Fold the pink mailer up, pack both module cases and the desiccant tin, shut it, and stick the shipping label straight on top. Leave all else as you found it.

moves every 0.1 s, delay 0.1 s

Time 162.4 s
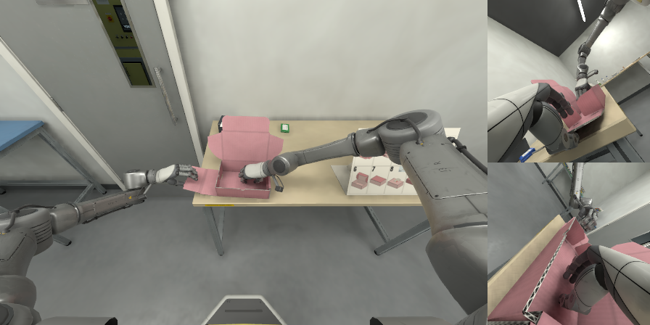C545 R508656372497594535401492511030t515528634i525574635m506574635r489574631e598559326 L440647370574565515436576488027t516468632i524427634m507422634r489423631e370596288 E500545

L515463523501508493500t501481494i499509498m500505499
L521466519501508491500t500488496
Rt500499501 L524468513501507489500t500486495i500509498m499508499r500503500
L529470506501506488500t499490497i500508498m499508499r500507500
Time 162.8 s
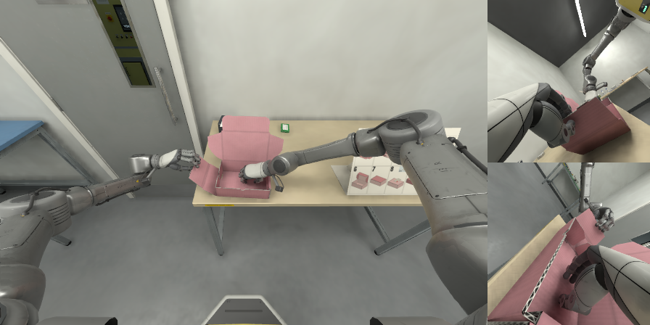C545 R508656372497594535401492511029t515528634i525574636m506574635r489574631e597559326 L449631377584554506446584496001t519451627i524436632m506430633r489425631e377594298 E500545

L534473501501504488500t499494499i500507499r500509500
L538477498501503487500t499496499i499506499m500503500r500508500e516507509
L540481497501501487500t498499501i500503500m501501501r500502499e517512506
L543489497501501488500t499502501i500500501m501499501r500502499e523517507
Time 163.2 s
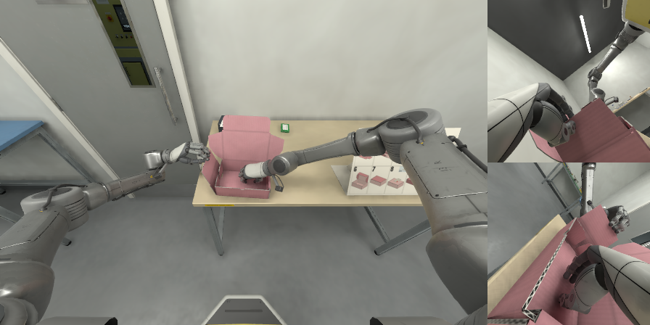C545 R508656372497594535401492511029t515529634i525574636m506574635r489574631e597559326 L465622377592538503462592499001t518453630i524439633m506433633r489432631e384598301 E500545

L544499496500502491500t498506503i500499501m500499502r500501500
Rt499497500i500499499 L531512498500503496500t497517505i501492502m500497502r500498500
L509521499500503501500t496520504i501492501m500497501r500496500
L495520500500502508500t497518503
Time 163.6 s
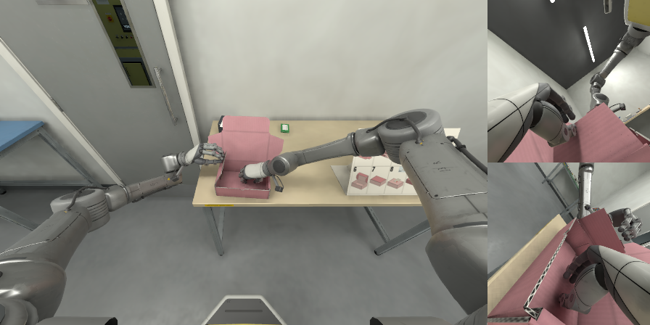C545 R508657372497594535401493511028t515529633i525574635m506574635r489574631e597559326 L473628376594535500465594501020t516467634i525430635m507430635r489429631e392604304 E500545

Rt499496501 L495512499500501514500t497514501
Rt500501500m500499500 L500504498500501518500t498511501
Rt500507499i500497500m500498499 L504501497500501520500
Rt501512497i500495499m500496499 L505500497500501520500
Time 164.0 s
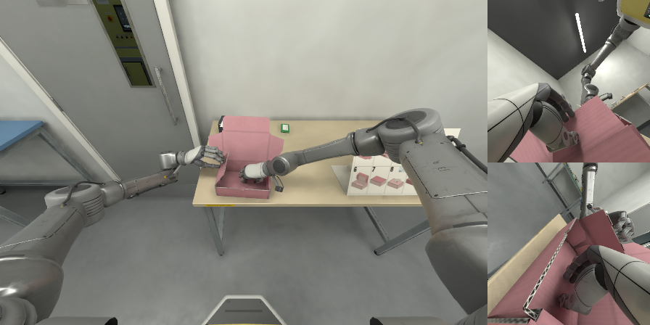C545 R508657372497594535401493511027t515529634i525573635m506572635r489574631e597558326 L473630376582557498443582501031t514477635i525429635m507429635r489428631e387596306 E500545

Rt501512497 L505499498501501519500t499506500i500498500m500498500r500498500
Rt500507498 L502499498501501514500t500502500i500495500m500495500r500496500
Rt498489503i501502501m500503501 L500500498500500509500t501495499m500497500r500498500
Rt498488503i501502502m500504501 L500502498500500505500t501497500i500493501m500495500r500496500
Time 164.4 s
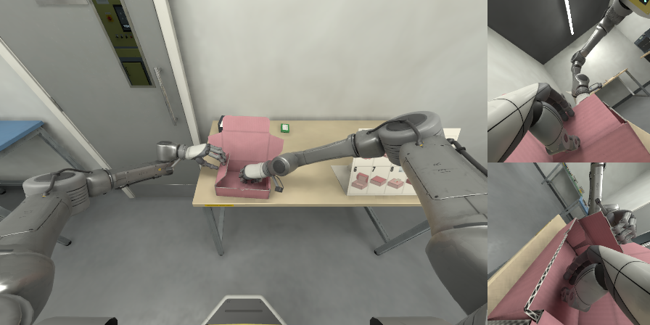C545 R508657372496594535401492511018t516537632i524572634m506571635r489574631e598560325 L473631375572570498430572502037t514478634i525425635m507425635r489425631e383588307 E500545

Ri501503502 L500502499500500503500t501497500m500498500r500498500
Rt498490502 L499503500500500503500t500502500i500492500m500495500r500495500
Rt498491502 L499503500500500504500t500501500i500493500m500497500
Rt498491502i502504501 L499503500501500504500t500503500i500494500m500497500r500497500
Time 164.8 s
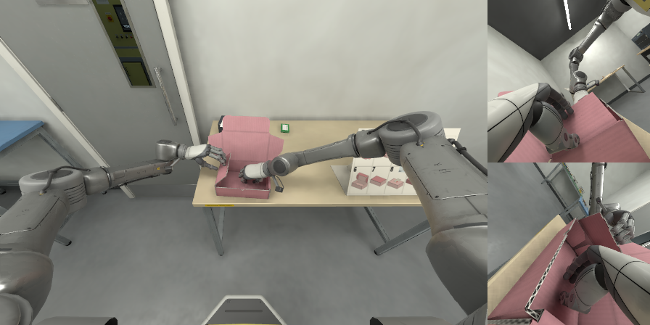C545 R508657372496593535401492511025t516532633i524572635m506574635r489574631e598560326 L472633375568574498426568502042t514477634i525417635m507420635r489420631e383586308 E500545

Rt498490502 L499503499501500503500t500501500i500497500m500499500r500499500
L499503499500500503500t499504500i500496500m500497500r500497500
Rt498489502i501505501 L500504500500500504500t499507500i500494500m500494500r500494500
L506510500500500502500t499509500i499491500m500491500r500491500
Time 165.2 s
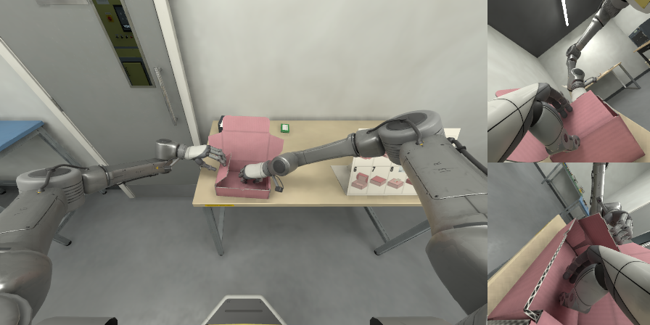C545 R508657372496594535401492511026t515531634i525572635m506574635r489574631e597559326 L471634375565576498424565503051t513481634i525412635m507417635r489416631e383585308 E500545

Rt498489501 L516519499500500499500t499504500i499494500m500494500r500495500
Rt498488501 L516523497500500500500i499498500m500499500r500499500
Ri501505501 L508519496500500505500t500500499i500504500m500499500r499500500
Rt498489501 L500510497500500506500i501505500r500499500
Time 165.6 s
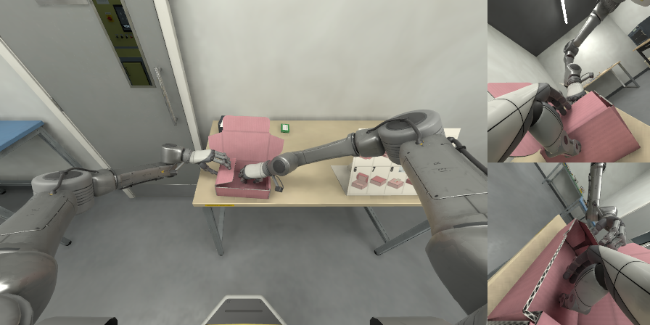C545 R508657372497594535401492511029t515528634i525573635m506574635r489574631e597559326 L474642374564577498423564503062t512487634i524408635m507410635r489412631e386589309 E500545

L500504498t500494500i501501500m500502500r500502500
L500501499t500492500i500501500m500504500
Rt498491502 Lt500493500
L501500499t500493499i500502500m500505499r500502500
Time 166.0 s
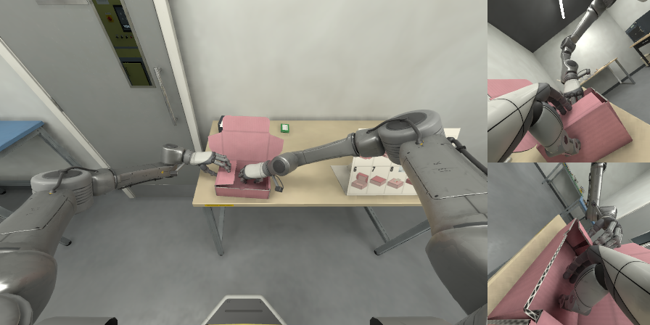C545 R508657372497594535401492511031t515527634i525573636m506574635r489574631e597559326 L474643374562579498421562503057t513483634i525410635m507410635r489413631e386588309 E500545

Lt500494499i500502500r500502500
Lt500496500i500501500m500505500r500502500
Ri500503500 L503501499500500505500t500494500i500501500
Rt499492501i500502500 L504504498501501512500t500493499i500502500m500505500r500501500
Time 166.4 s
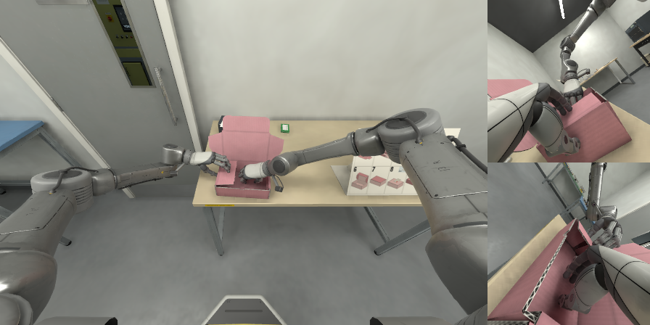C545 R508656372497594535401493511032t515527635i525575636m506574635r489574631e597558326 L474643374560580498420560503054t513482634i525412635m506412635r489415631e386588309 E500545

L504506498501501518500t500493499r500502500
L504507498500501519500t500494499i500502500m500505499
Ri500499500 L504508498500501519500t499495500i500502500m500505500r500502500
Rt499492500 L503509497501501518500t500496500r500502500
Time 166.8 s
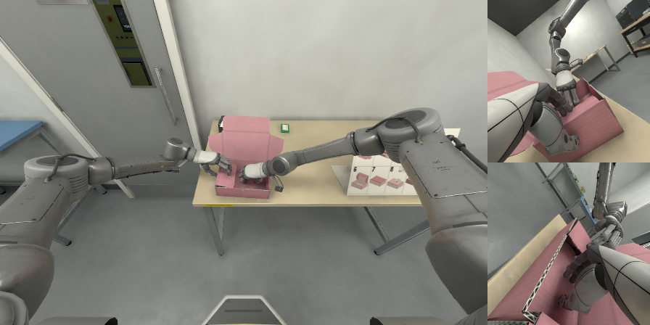C545 R508656372497594535401493511032t515527635i525577636m506574635r489574631e597558326 L474646374539592498408539504046t514477633i525414635m506415635r489417631e387577314 E500545

Ri500498500 L501509497501500517500t500495500i500502500m500504500r500502500
L500509497501500517500t500495500i500503500m500504500r500503500
Rt499494501i499498500 L500509498500500516500t500496500m500504500r500501500
Ri499498500 L499509498500500515500t499497500i500503500m500504500r500502500
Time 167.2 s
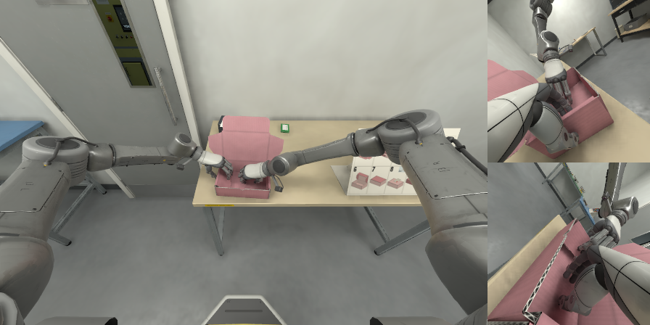C545 R507657372497594535401492511033t515526634i525576636m506574635r489574631e597559326 L473650373516599499401516505038t515472634i525417635m506419635r489420631e390568319 E500545

Ri499497499 L498510498501503514500t500497500i500503500m500504500
Rt499494501 L497510500501506512500t500497500i500503500m500505500
L497508500500506508500t500497499i500503500r500501500
Ri501500500 L499504500500504504500t500496499i500503500m500505500r500501500
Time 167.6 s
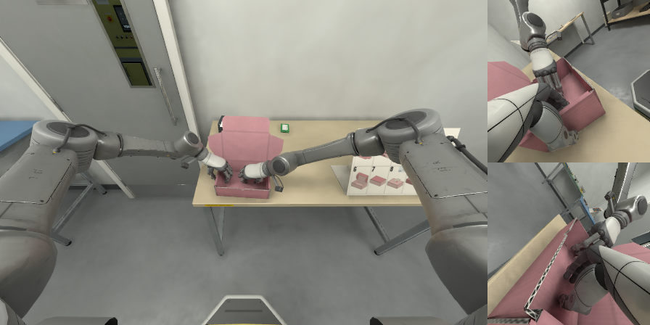C545 R508657372497594535401493511030t515528634i524573635m506574635r489574631e596558326 L471654373501600500401501511031t515469633i525421635m506422635r489421631e396563323 E500545

Lt500495499i500504499r500501500
Lt500495499i500504499m500504499r500501500
Lt500495499i500504499m500505499r500502500
Ri500501501 Lt500495499i500504500m500505499
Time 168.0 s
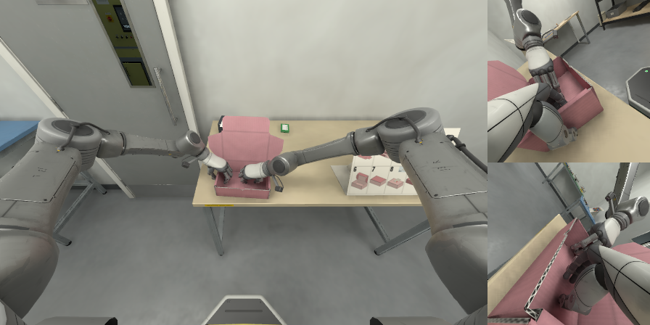C545 R508657372497594535401493511029t515528634i525573635m506574635r489574631e596558326 L471655372499600500401499512023t516464632i525424635m506425635r489423631e397562324 E500545

L500499500t500494498i500504499r500502500
Rt499493502 Lt500493498i500505499m500505499r500502500
Ri500502501 Lt500492498i499506499
Lt500491498m500506499r500502500
